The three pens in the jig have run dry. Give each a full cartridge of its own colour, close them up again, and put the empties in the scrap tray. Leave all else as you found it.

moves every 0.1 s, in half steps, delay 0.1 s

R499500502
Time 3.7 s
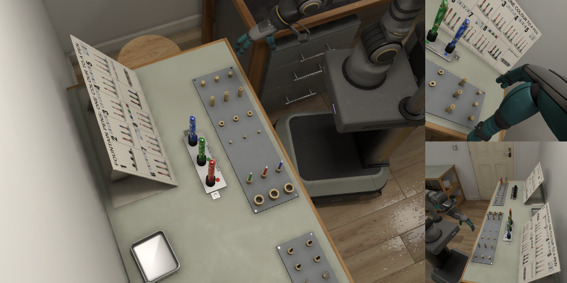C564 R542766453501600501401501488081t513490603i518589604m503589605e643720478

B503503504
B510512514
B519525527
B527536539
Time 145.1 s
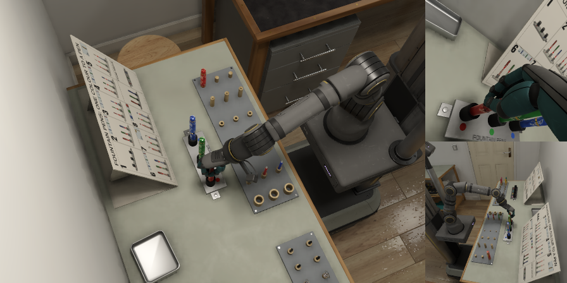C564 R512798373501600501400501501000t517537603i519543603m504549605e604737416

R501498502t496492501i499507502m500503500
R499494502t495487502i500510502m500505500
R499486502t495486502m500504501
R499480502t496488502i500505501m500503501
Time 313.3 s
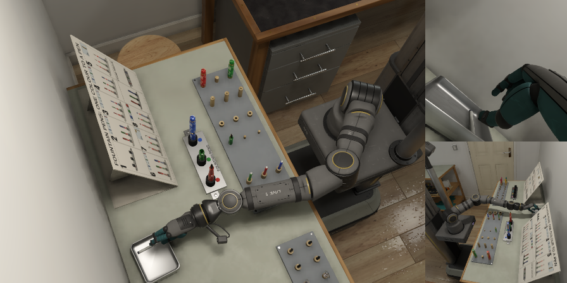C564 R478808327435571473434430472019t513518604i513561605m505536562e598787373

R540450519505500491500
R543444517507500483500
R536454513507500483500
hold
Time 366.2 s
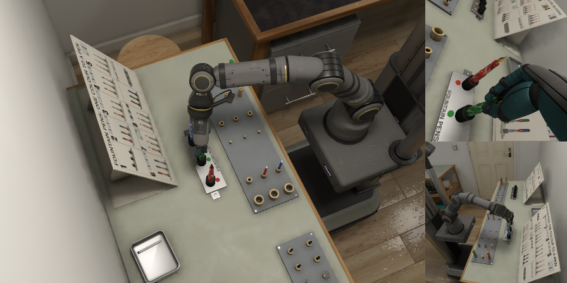C564 R505794390500600501483501401004t513529605i519545605m504547605e583745423

R500498500499610502500t502514495
R500498500500612500500i498492497m500495498
R500498500500612500500
R500498500499612502500
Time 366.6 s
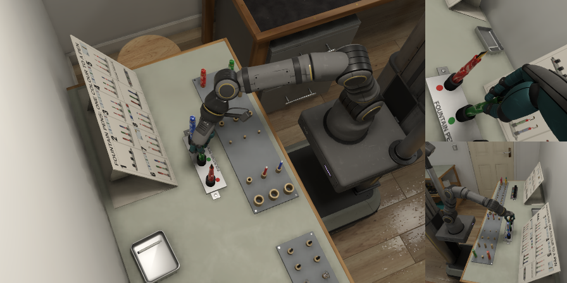C564 R505794390501600502430502428003t512530604i519544605m503547605e597738422

R498498499501610502500
R498500499501610502500
R498500499501610502500e515514438
R498498499501612502500t504512496i498490496m501493497
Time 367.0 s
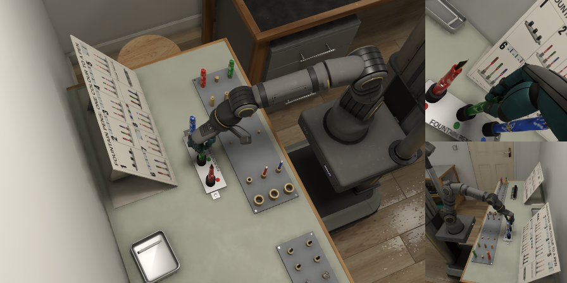C564 R505795390502600501402502480003t512531604i519545606m503548605e604736419

R498498499502612501500
R498498499504614501500
R500498500504614501500
R502498501504614501500
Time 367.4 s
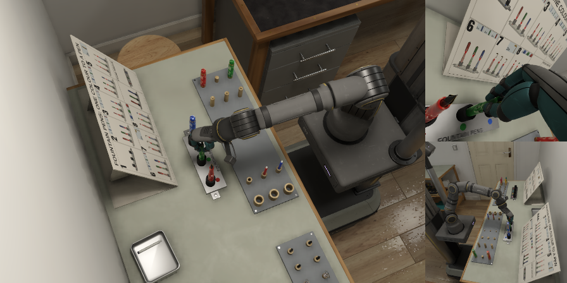C564 R505794389502600499408502539003t513531604i518546606m504548605e604740407

R502500501502612501500
R504500499502602499500
R504502499502584499500
R504502499502558499500
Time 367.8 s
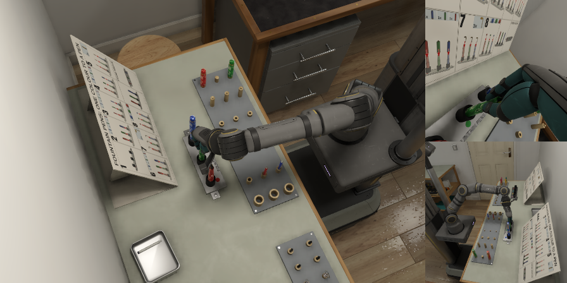C564 R505794389501600499447501585003t514531604i518546606m504548606e595752395

R504502499501534498500
Rt500511496
hold
hold
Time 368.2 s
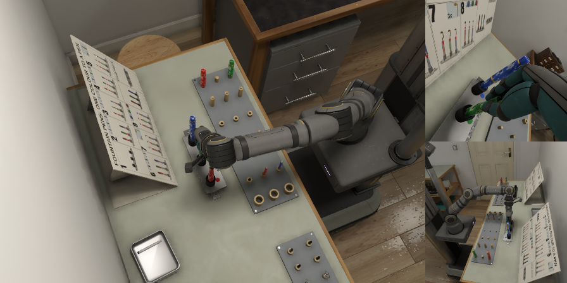C564 R505794389501600500471500596003t515531604i518546606m504547605e588759393

hold
R502498501500500500500
hold
hold
hold
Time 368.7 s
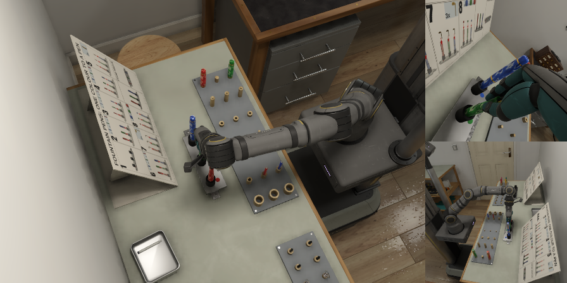C564 R505794389500600500472500596003t515531604i518546606m504547605e587759393

R502498501500500500500
hold
Rt499511496m500493496
hold
Rt499510497i499490497m500494497
R502500501t500504499i500496499m501497499
R502500499499496498500t501500500i500501500m501500500
R503500497t500499500m500502500
Rt500498500i500502500m500502500
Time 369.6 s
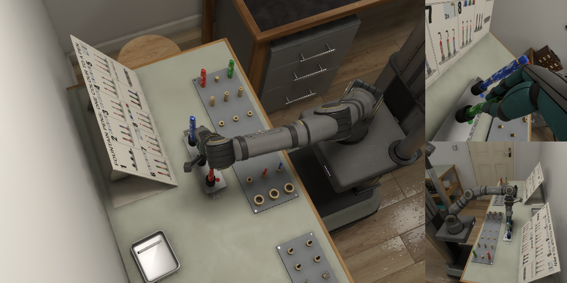C564 R505794389500600500472500596005t514530605i518547606m504547606e587759393

Rt500498500m500502500
Rt500496500i499503499m500504500
Rt499494500i499509498m500508499
Ri499509498m500508499
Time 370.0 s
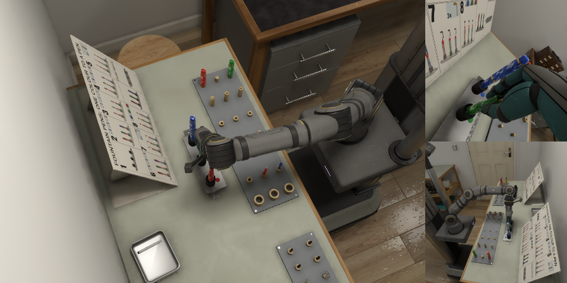C564 R505794389501600499471501596011t514528604i518550606m503551606e587759393

R501500502t499497500m500504500
Rt499499500i500501500m500500501
Ri501498501m500498500
hold
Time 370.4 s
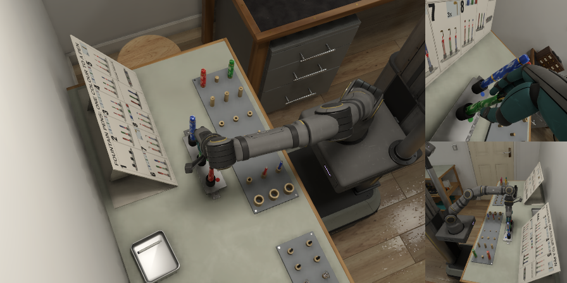C564 R505795389501600499471501596022t513523604i517559605m503558605e588759393

R500500500500486500500
R500500500500468500500
R500498500500438500500
R501498502500412500500
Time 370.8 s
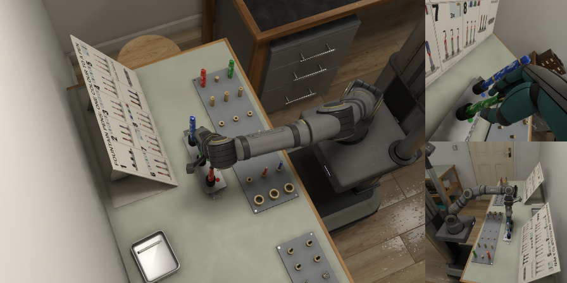C564 R505795389501600499465501594021t513523605i518556606m503556605e589757393

R502498501500392500500
R502500501500382500500
R502500501500378500500
R502500501500376500500
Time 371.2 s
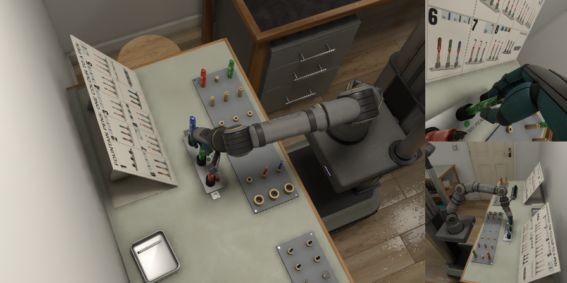C564 R505794389502600500423501564021t513523605i518556606m503556605e601745400

R501500502499376502500
R501500502499376502500
R499498504498376501500
R499496504498376501500
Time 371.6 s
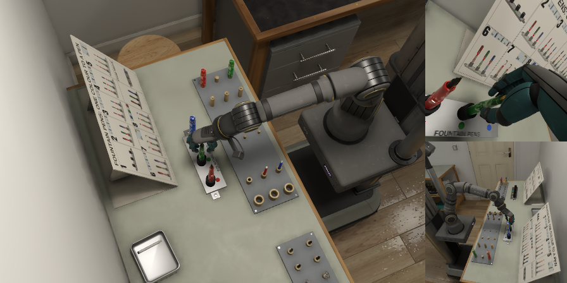C564 R506795389502600501400502502021t513523605i518556606m503556605e605737415

R496494505498376501500
R497494503497376503500
R496496501496376501500
R496496501494374500500
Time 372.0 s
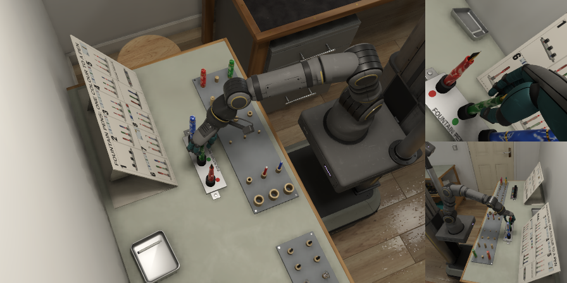C564 R506795390501600503420503440021t513523605i518556606m503556605e600737422

R496498501494374498500
R497498503494374498500
R499498504496388499500
R499498504496408499500
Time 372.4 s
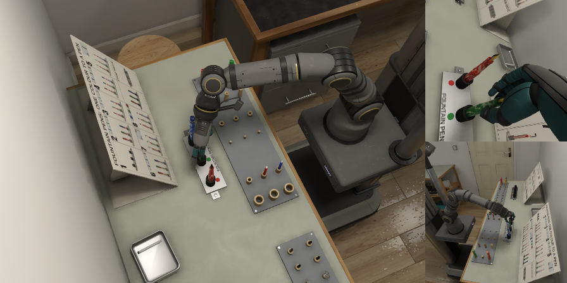C564 R505795390499600502476502403021t513523605i518556606m503556605e586744423

R501500504499438498500
R501500502499464498500
hold
R499500502
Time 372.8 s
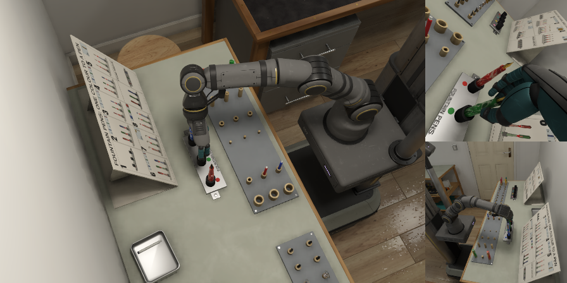C564 R505794390499600501517501401021t513523605i518556606m503556605e575753424

hold
hold
Rt500501500i500498500
Rt500505500i500494500m500495500
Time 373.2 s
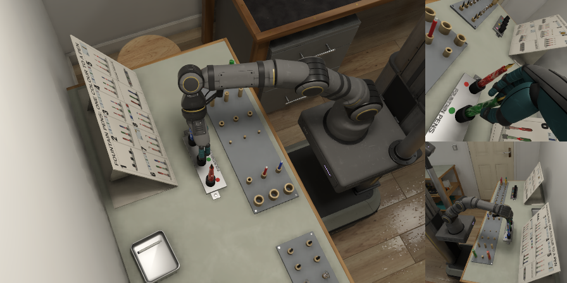C564 R505795390499600501519501402021t513523605i518556606m503556605e574754424

hold
Rt500505500i500494500m500495500
Rt500505500i500494500m500495500
Rt500505500i500494500m500495500
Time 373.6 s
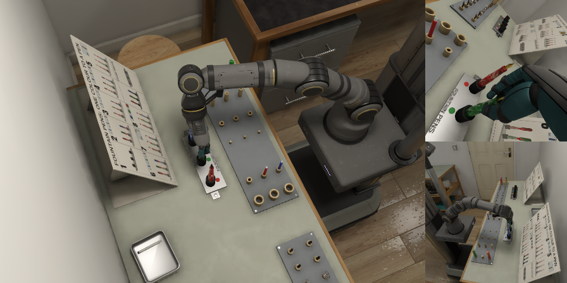C564 R505795390499600501519501402010t513527605i518550606m503551605e574754424

Rt500499500i500493500m500495500
Ri500499499m500495500
Rt500507498i499495498m500499499
Rt501514496i499493497m500499498
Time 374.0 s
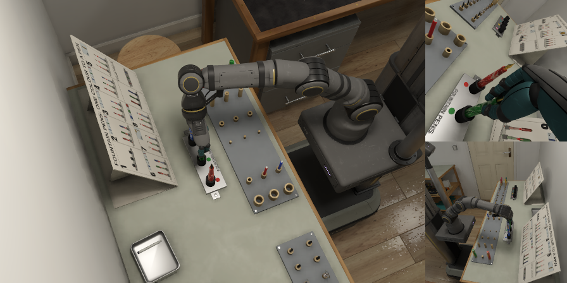C564 R505794390499600501519501402007t513526605i518546606m503546606e574754424

Rt501515495i499492497
Rt501512497i499493498m500498499
Rt500511497
Rt500512496i499492496m501496498
Rt501514495i499490496
Rt501515495
Rm500496498
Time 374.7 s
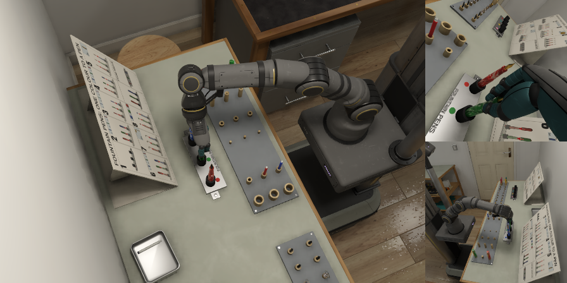C564 R505795390500600501519501402004t513530605i518545606m504548605e574754424

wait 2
R499500498500512500500
R501498498500530500500
R501498498500556500500e557448492
R501498498500580500500
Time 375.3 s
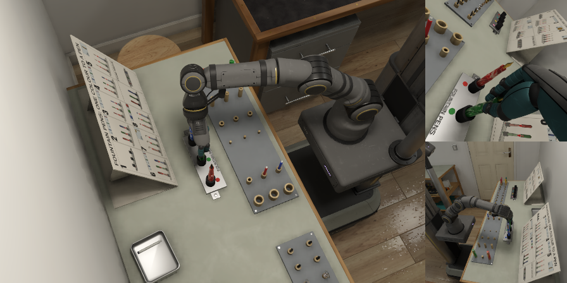C564 R505795390500600501511501401004t513530605i518545606m503547605e575753424

R501498498500598500500
R501498498499608502500
R500498500499612502500
R500498500499612502500
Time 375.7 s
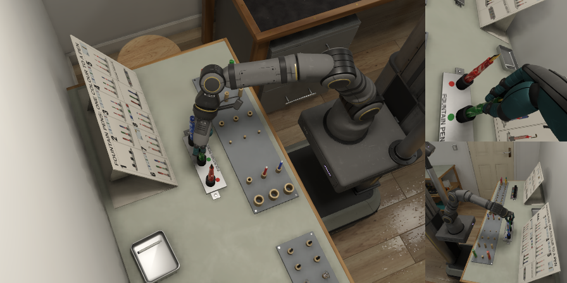C564 R505795390500600502461501408004t513530605i518544605m503547605e588743423

R500498500500612500500
R498498499500612500500
R498498499499612502500
R498498499499612502500i499493497m500493497
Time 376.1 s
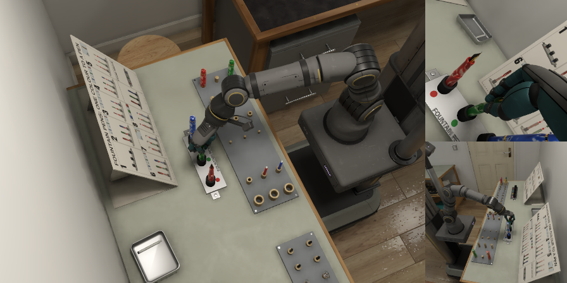C564 R506795390502600502415502447003t512531604i518544605m503549605e600737422

R498496501501612502500
R498496501501612502500t503513495m501491497
R499496504501612502500e504522426
R499498504503612503500
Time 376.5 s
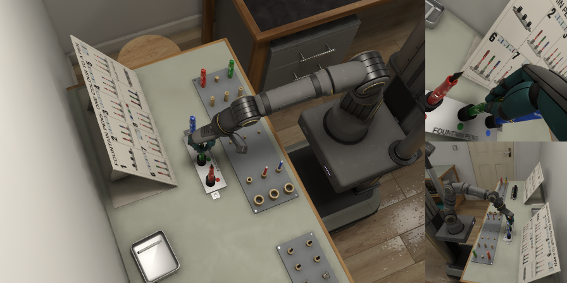C564 R506795389502600500400502504002t512532604i518543605m503550606e605737417

R499498504504614501500
R499498504504614501500
R499498504502614501500
R501498504502612501500
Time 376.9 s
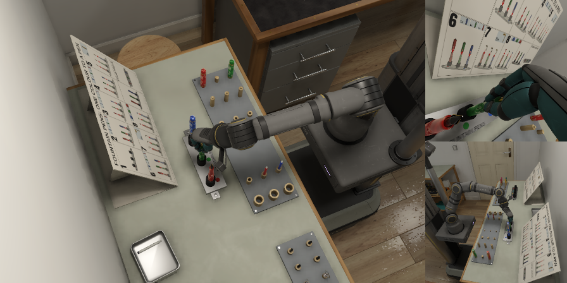C564 R505794389502600500420502561002t513532604i518544605m503550606e602743403

R501498502502600501500
R503498503502582499500
R503500503501556498500
R505500504501532498500m500490495
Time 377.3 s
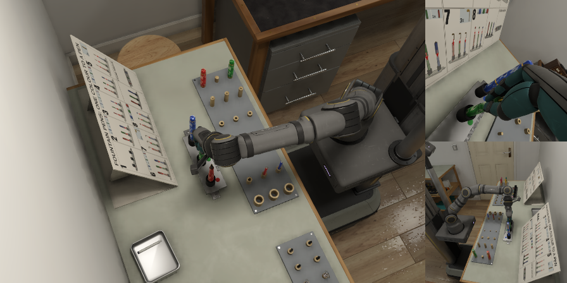C564 R504794389501600500462501592002t513532604i518544605m503549606e591755394

hold
hold
hold
hold
